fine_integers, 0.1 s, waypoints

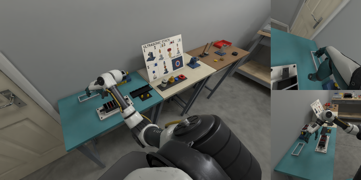R 570 -171 96, 19 10 -98, 72 66 21, 71, tips 15 4 124, 24 90 126, 7 90 125, -10 41 66, -21 40 59. Base. Head -41 47. Camera 53 -56 653, 51 -45 -73, -66 -75 0
57001,-17144,9561,12108,27381,2523,7100,1538,354,12449,2385,8952,12593,668,8957,12544,-1016,4071,6558,-2138,3958,5905,0,0,0,-7214,8180

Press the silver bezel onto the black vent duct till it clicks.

59215,-16810,9378,14575,26951,3116,7066,1546,364,12452,2382,8972,12592,665,8977,12546,-1021,4040,6565,-2166,3947,5812,-48,59,-3,-7207,8181
